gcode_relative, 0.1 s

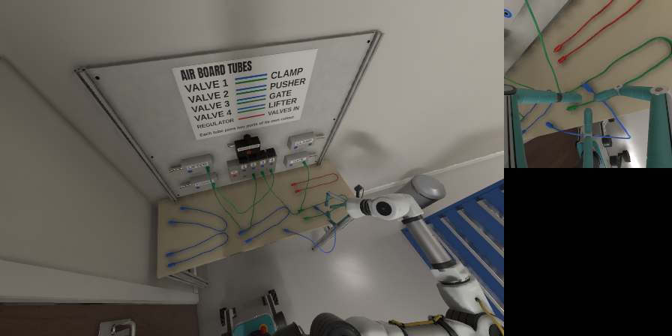R 468 -461 50, 46 29 -84, -71 -45 -54, 24, tips 0 -18 167, 16 9 167, -16 10 168. Base. Head -16 53. Camera 214 -32 866, 57 -16 -80, -28 -96 -1

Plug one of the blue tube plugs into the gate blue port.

G91 G1 X6.5 Y4.6 Z-12.5 A0.0 B0.0 C0.0 S24.1
